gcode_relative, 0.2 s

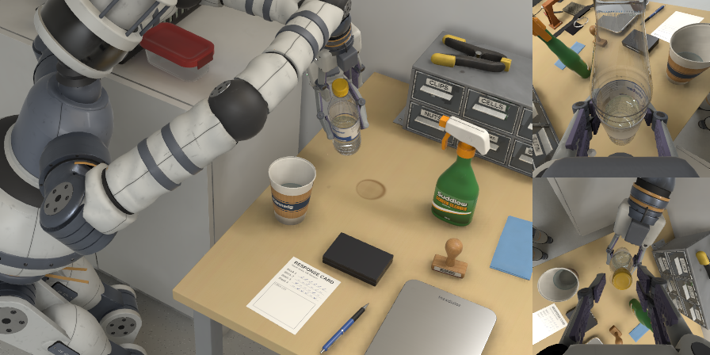R 533 35 251, 23 29 -93, 90 30 31, 50. L 567 68 120, 17 -69 -71, -97 1 -24, 57. Camera 96 -1191 1186, 18 72 -67, 97 -23 2

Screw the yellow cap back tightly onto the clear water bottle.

T1 G91 G1 X-3.5 Y-9.1 Z15.8 A-0.3 B-1.0 C-0.3 S49.7
T2 G91 G1 X0.0 Y0.0 Z0.0 A0.0 B0.0 C0.0 S48.0
